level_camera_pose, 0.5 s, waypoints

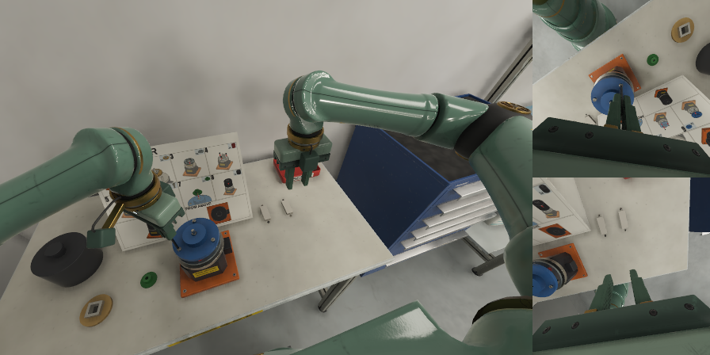R 75 369 343, 0 100 0, 96 0 29, 30. L -207 392 220, 0 100 1, -90 0 43, 4. Base. Camera 630, 0 72 70, 100 0 0
R519592336500600500596500529030 L448598305500600501410500543004 B500500500

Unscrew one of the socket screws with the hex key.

L448598305501600501440499580000
